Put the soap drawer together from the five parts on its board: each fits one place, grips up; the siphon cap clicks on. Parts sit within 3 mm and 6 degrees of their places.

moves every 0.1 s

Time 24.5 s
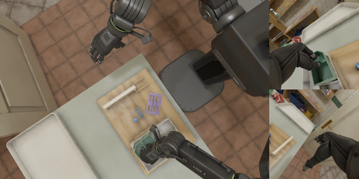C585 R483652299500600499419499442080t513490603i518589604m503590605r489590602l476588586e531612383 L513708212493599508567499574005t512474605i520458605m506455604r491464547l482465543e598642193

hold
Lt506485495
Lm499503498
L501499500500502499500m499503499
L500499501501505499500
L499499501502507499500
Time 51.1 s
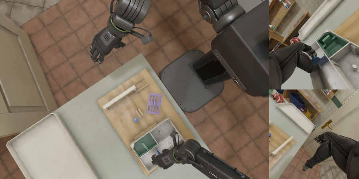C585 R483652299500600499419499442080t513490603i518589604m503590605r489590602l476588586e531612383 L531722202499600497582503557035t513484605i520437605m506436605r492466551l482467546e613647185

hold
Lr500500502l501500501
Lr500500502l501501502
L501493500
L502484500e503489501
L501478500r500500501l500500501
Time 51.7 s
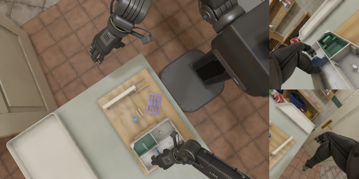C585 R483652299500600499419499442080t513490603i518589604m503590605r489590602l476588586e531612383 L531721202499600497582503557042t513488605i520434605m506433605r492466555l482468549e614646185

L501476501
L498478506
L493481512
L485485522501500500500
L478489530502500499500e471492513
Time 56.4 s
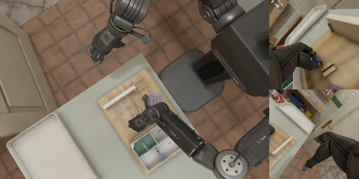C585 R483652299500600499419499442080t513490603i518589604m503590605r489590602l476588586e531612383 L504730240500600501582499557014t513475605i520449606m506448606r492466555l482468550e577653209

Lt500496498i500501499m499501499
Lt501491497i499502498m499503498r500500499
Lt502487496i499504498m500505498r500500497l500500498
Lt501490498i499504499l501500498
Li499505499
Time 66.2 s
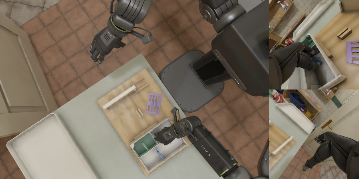C585 R483652299500600499419499442080t513490603i518589604m503590605r489590602l476588586e531612383 L533729226498600498582503557011t513473605i520450605m505449605r492464547l481465542e599649191

Lt500493498i499505499m501504499l501500500
L501501499t500494498i499504499m500503499r500500501l501500501
L501500499t500494499l501501502
Lt500495499i499504499m500502499r500501502
L501500499i499503499r500501502l500501502
L502499499t500495499r500501502
Lr500501502l500500502
L501498499m500501500
L501498500r500500502l501500501
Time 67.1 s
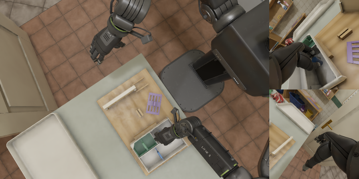C585 R483652299500600499419499442080t513490603i518589604m503590605r489590602l476588586e531612383 L533728225498600498582502557013t513475605i520450605m505449605r492466550l482466546e600649191

L501497500l501501501
Lt500495499
L501497500i500503499
hold
hold
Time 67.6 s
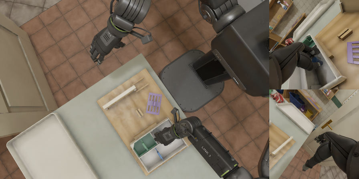C585 R483652299500600499419499442080t513490603i518589604m503590605r489590602l476588586e531612383 L533728225498600498582502557013t513475605i521450605m505448606r492465552l482467547e600649190

Lm500502499
hold
hold
L501500500
hold
L501501501
L501501501
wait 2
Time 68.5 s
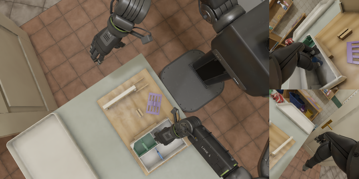C585 R483652299500600499419499442080t513490603i518589604m503590605r489590602l476588586e531612383 L533728226498600498582502557014t513476605i521449606m505448606r492465552l482467547e600649191

hold
Lt500498500i499501500m500501500
Lt500501500i500501500m500501500
Li500499500m500499500
Lt500502500i500498500m500498500
Lt500502500i500497500m500497500
Lt500503500i500497500m500496500
Li500495500m500494500r500500501l500500501
Lr500500502
Lm501494500
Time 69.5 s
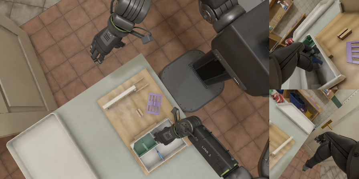C585 R483652299500600499419499442080t513490603i518589604m503590605r489590602l476588586e531612383 L533728226498600498582503557022t513479605i521444606m505446605r492465553l482467548e600649191

Li499499500m501494500r500500502l500500501
Lm501494500l500500501
Ll500500501
Lm501493501r500501501l500500501
Ll500500501
hold
Lm500492502
hold
Lm500492502
hold
L500496499m501492501
L500489499
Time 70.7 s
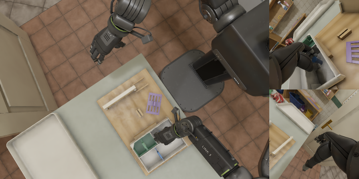C585 R483652299500600499419499442080t513490603i518589604m503590605r489590602l476588586e531612383 L534728226498600498582503557024t513479605i520443606m505442605r492466555l482467550e600649191

L500482499e504486500
L500476499e505482501
L499473504501504499500
L498471512502510498500t500499499m500501500
L497475520503515497500m499505500
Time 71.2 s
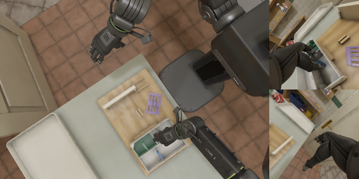C585 R483652299500600499419499442080t513490603i518589604m503590605r489590602l476588586e531612383 L533718228499600499585501552026t513478605i520443606m506437606r492466555l482467550e602643191

L496483526502519498500m499506500
L495492530501521499500m499505499
L494498533501523500500e490498506
L494501534501524500500e487499508
L494502535501524500500e486498509
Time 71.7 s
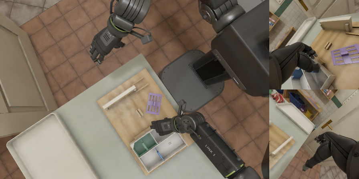C585 R483652299500600499419499442080t513490603i518589604m503590605r489590602l476588586e531612383 L530716240501600500597499525023t513478604i520443606m505443605r492466555l482467550e600640193

L495502535500523500500
L496503533500521500500
L496504531500519501500
L496506527501517500500
L496510524501515500500
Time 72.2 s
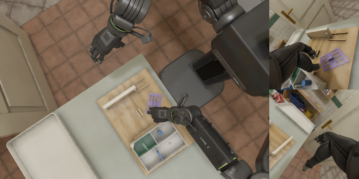C585 R483652299500600499419499442080t513490603i518589604m503590605r489590602l476588586e531612383 L528718252501600500600499497023t513478604i520443606m505443605r492466555l482467550e594640197

L497516521501513500500
L497521518500510501500e485515508
L498524515500508501500e486517507
L499520512500506501500
L500513507
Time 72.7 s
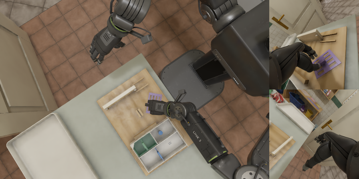C585 R483652299500600499419499442080t513490603i518589604m503590605r489590602l476588586e531612383 L527726259501600500599499485023t513478604i520443606m505443605r492466555l482467550e588646200

L501506503
hold
hold
hold
L501503500
L502508500
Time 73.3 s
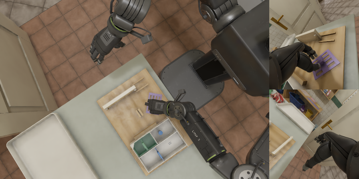C585 R483652299500600499419499442080t513490603i518589604m503590605r489590602l476588586e531612383 L527727260501600500599499484023t513478604i520443606m505443605r492466555l482467550e587647200

L502513501
L503515501
L502515501501501500500
L502513500
L502509500
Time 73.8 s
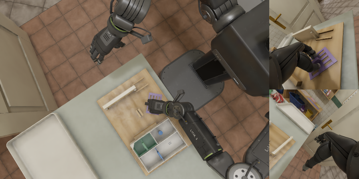C585 R483652299500600499419499442080t513490603i518589604m503590605r489590602l476588586e531612383 L527733260501600501599499483023t513478604i520443606m505443605r492466555l482467550e587652200

hold
hold
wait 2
Lt500497500i500506499m500504500
hold
Lm500504500
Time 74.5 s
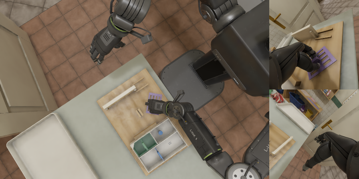C585 R483652299500600499419499442080t513490603i518589604m503590605r489590602l476588586e531612383 L527734260501600501599499483017t513476604i520447605m505446605r492466555l482467550e587653199

Lt500497500i500504500m500504500
Lm500504500
Lt500497500i500503500m500504500
Lt500497500i500504500m500505500
Lt500497500i500504500m500505500
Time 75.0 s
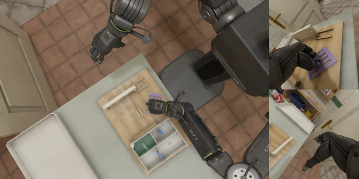C585 R483652299500600499419499442080t513490603i518589604m503590605r489590602l476588586e531612383 L527734260501600501599499483009t513473604i520451605m505451605r492466555l482467550e587653199

Lt500501500i500504500m500505500
Lt500498499i500500499m500501499
Lt500492498i499501499m500501498r500500499l500500499
Lt501486496i499503499m500502498r500500497l500500498
Li499504499m500504498l501500498
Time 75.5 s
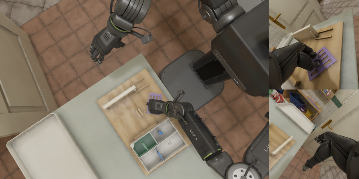C585 R483652299500600499419499442080t513490603i518589604m503590605r489590602l476588586e531612383 L527734260501600501599499483006t513471604i520452605m505452605r492466554l482467549e587653199

Lt501490497i499506498m500506498l501499498
Li499507497r500500498l501499498
Lr500500498
Lt501489497i499506498r500500498l500500498
hold
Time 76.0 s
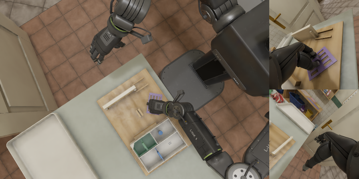C585 R483652299500600499419499442080t513490603i518589604m503590605r489590602l476588586e531612383 L527734260501600501599499483006t513471604i520453605m505453605r492466551l482466545e587653199

Li499505498r500500498l500500498
L501496500
L501490500
L501482500r500499498l500499499e502484500
L501476500e502478502
L501472500
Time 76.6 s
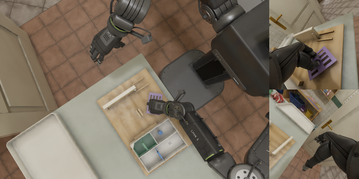C585 R483652299500600499419499442080t513490603i518589604m503590605r489590602l476588586e531612383 L527729260501600501599499483006t513471604i520453605m505453605r492466548l482465543e587650199

L502470500
L503468497500504500500r499499499l500500499
L504468491500510500500
L506472485500515500500
L508481481500518500500
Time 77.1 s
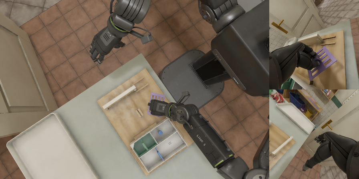C585 R483652299500600499419499442080t513490603i518589604m503590605r489590602l476588586e531612383 L528718258501600500597499475006t513471604i520453605m505453605r491465547l482465543e592639198

L509490477500520500500
L509495474500522500500e520484493
L509498472500522500500e521492490
L508498470500522501500e523506484
L508498469500522501500
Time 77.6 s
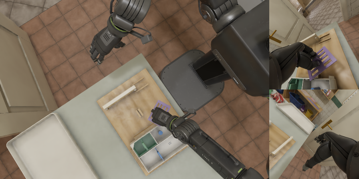C585 R483652299500600499419499442080t513490603i518589604m503590605r489590602l476588586e531612383 L531715248501600500586499448006t513471604i520453605m505453605r491465547l482465542e601634194

L509499469500523501500
L510499470501522501500
L510499471501521500500
L509500473501518500500
L508501475500516500500
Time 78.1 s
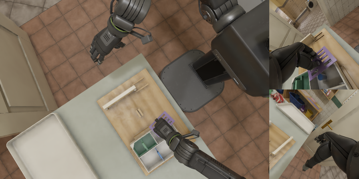C585 R483652299500600499419499442080t513490603i518589604m503590605r489590602l476588586e531612383 L534715236501600500568500426006t513471604i520453605m505453605r491465547l482465542e611646186

L507504478500513501500
L507508481500511500500
L506509485500508500500
L504506491500505500500
hold
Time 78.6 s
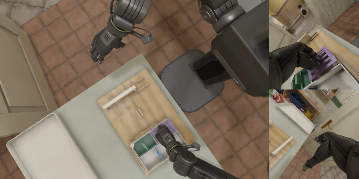C585 R483652299500600499419499442080t513490603i518589604m503590605r489590602l476588586e531612383 L536718228501600500556500417006t513471604i520453605m505453605r491465547l482465542e614653184

hold
L501500500
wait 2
L501500500
L502501500499500501500
L502502500
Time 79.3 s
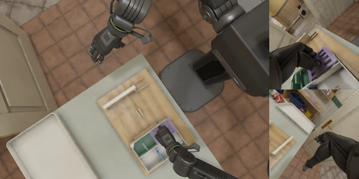C585 R483652299500600499419499442080t513490603i518589604m503590605r489590602l476588586e531612383 L536718228500600500556500417006t513471604i520453605m505453605r491465547l482465542e614653184

L502503500498500501500
L502503500
L501503500
Le497499501
hold
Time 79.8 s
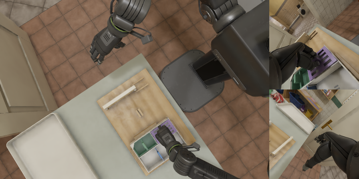C585 R483652299500600499419499442080t513490603i518589604m503590605r489590602l476588586e531612383 L537720228500600498556499417006t513471604i520453605m505453605r491465547l482465542e614653184

Lt501489496i499504499m499506497r500499500
hold
hold
L501499500500501500500
L501500500
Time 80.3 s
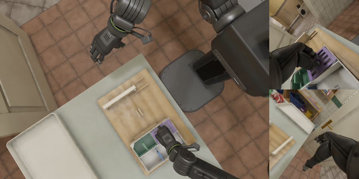C585 R483652299500600499419499442080t513490603i518589604m503590605r489590602l476588586e531612383 L537720228500600498555499417006t514471604i520452605m505453605r491464547l482465542e614653184

L501501500i499506498
L501502501
L501502501
L501503500
L501503500
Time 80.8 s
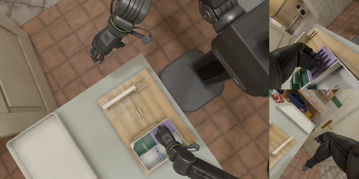C585 R483652299500600499419499442080t513490603i518589604m503590605r489590602l476588586e531612383 L536720228500600498555499416005t514471604i519452605m505453605r491464547l482465542e614653184

L501504500
L501505500
L501506500
L501507500
hold
L501508500
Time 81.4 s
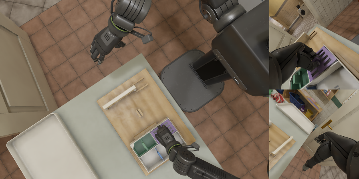C585 R483652299500600499419499442080t513490603i518589604m503590605r489590602l476588586e531612383 L536720228499600499555499416005t513471604i519453605m505454605r491464547l482465542e614654184

Lt500489496m500504498
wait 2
L502505500
L502503499
L502500499
L502498499
L501498500500501501500
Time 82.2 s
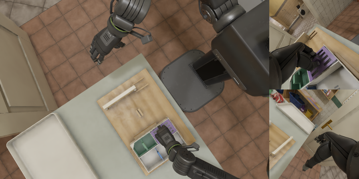C585 R483652299500600499419499442080t513490603i518589604m503590605r489590602l476588586e531612383 L536720228500600499555499416006t513471604i519453605m505454605r491464547l482465542e614654184

L501498500500502501500
L501499500500503501500
L501499500500504500500
L501500500
L500501500
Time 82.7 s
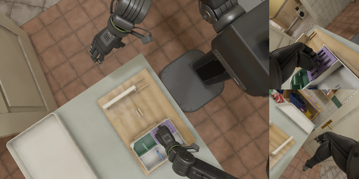C585 R483652299500600499419499442080t513490603i518589604m503590605r489590602l476588586e531612383 L536720228499600499552499414006t513471604i519453605m505453605r491464547l482465542e614654184

hold
L501501500
L501501501
hold
hold
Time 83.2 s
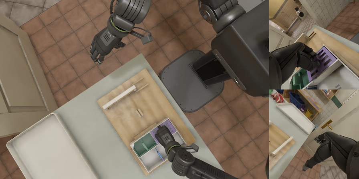C585 R483652299500600499419499442080t513490603i518589604m503590605r489590602l476588586e531612383 L536721228499600499551499414006t513471604i519453605m505453605r491464547l482465542e613655184

L501500500t501490497i499506497m500506497
hold
hold
L502499500
hold
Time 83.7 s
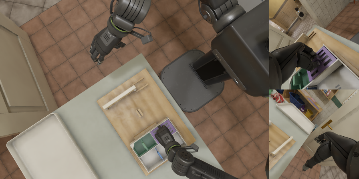C585 R483652299500600499419499442080t513490603i518589604m503590605r489590602l476588586e531612383 L536721228499600499551499414006t513472604i519453604m505454604r491464547l482465542e613655184

L502499501
hold
L502500501
L502501501
L502502501
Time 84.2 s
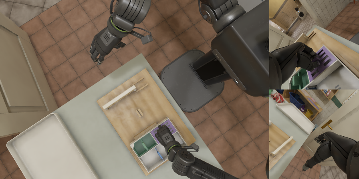C585 R483652299500600499419499442080t513490603i518589604m503590605r489590602l476588586e531612383 L537721228499600499551499414006t513472604i519453604m505454604r491464547l482465542e614655184

hold
L501502500
hold
hold
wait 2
L501500501
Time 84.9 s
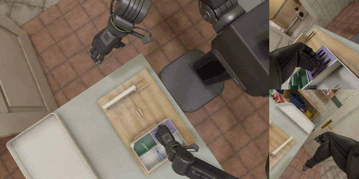C585 R483652299500600499419499442080t513490603i518589604m503590605r489590602l476588586e531612383 L537722228499600499551499414006t513472604i519453604m505454604r491464547l482465542e613655184

L500501501e498496501
L500502500499499500500e498496501
hold
L501501501t501489497i499505499
hold
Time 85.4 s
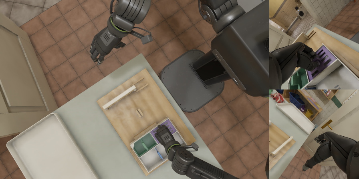C585 R483652299500600499419499442080t513490603i518589604m503590605r489590602l476588586e531612383 L536722228499600498552499415006t513472604i519453605m505454604r491464547l482465542e613654184

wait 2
Lt501491498i500504499m500504499
L501500500t500497499i500501499m500501499
Lt500501500i500499500m500499500
Lt500501500i500498500m500499500
Lt500502500i500498500m500498500
Lt500502500i500497500m500497500
Lt500506500i500492500m500492500r500501501l500500501
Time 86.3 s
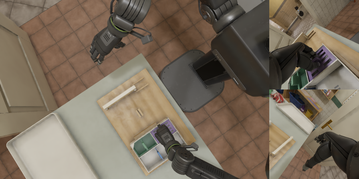C585 R483652299500600499419499442080t513490603i518589604m503590605r489590602l476588586e531612383 L536722228499600498552499415011t513474604i519450605m505451605r491464547l482465542e613654184

Lt500512500i500486500m500488500l501502502
Lt499513500i500485500r500502505l500501503
Li500488500r500501504l501502504
Lt499501500i500492500l500501505
Lt500497500r500500502
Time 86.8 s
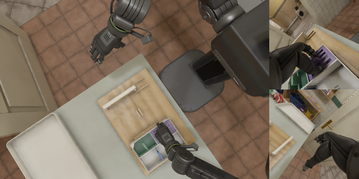C585 R483652299500600499419499442080t513490603i518589604m503590605r489590602l476588586e531612383 L536722228499600498552499415036t512486604i519434605m505440605r492466552l482467548e613654184

Lt500496500i500498500
Lt500497500i501500500r500500502
Li501497500r500500503l501500501
Lt500495499i500501500m500502500r500500502
Lt501490498i500504500m500504499r500500499l501499498
Lt501488498i499506500m500505499l501500498
Li500506500r500500498
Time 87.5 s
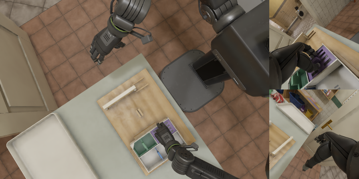C585 R483652299500600499419499442080t513490603i518589604m503590605r489590602l476588586e531612383 L536722228499600498552499415022t513475603i520437605m505443604r492466553l483467548e613654184

Lt499507501i500503500m500496501r500500502l500500502
Lt499511502i501501501r500500502l500500502
Lt499511502
Lt500505501r500500501l500500501
Lt500501500
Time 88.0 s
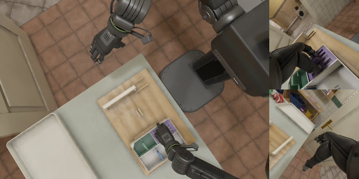C585 R483652299500600499419499442080t513490603i518589604m503590605r489590602l476588586e531612383 L536722228499600498552499415031t512483605i520440606m505439605r492466555l482467550e613654184

L501496500i500499500
L501488500
L501480500500500501500i500499500
L502475500
L502475499
